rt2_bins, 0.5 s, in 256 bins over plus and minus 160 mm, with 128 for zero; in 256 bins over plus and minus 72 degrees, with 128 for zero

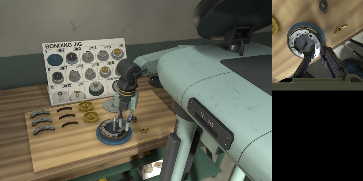R 458 147 78, 0 0 -100, -59 -81 0, 16. Base. Camera -271 462 726, 77 -37 -52, -39 -92 8

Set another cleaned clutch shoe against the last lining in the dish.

0 128 127 125 127 127 128 255 128 128 128
